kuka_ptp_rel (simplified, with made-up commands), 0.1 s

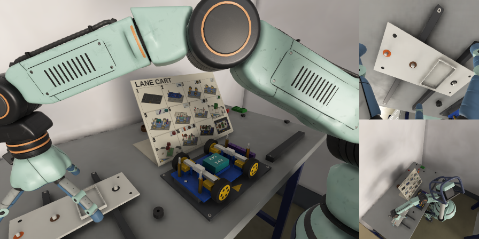R joints -54 47 57 -12 73 147, 368 503 41, 0 -7 -100, 0 -100 7, 142, tips 0 -106 129, 91 52 132, -93 54 131. Torso joints 165. Base. Camera -20 488 360, 71 -60 -37, -64 -77 0

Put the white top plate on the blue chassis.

PTP_REL {A1 0.10, A2 0.07, A3 0.81, A4 -0.05, A5 -1.07, A6 -0.14}
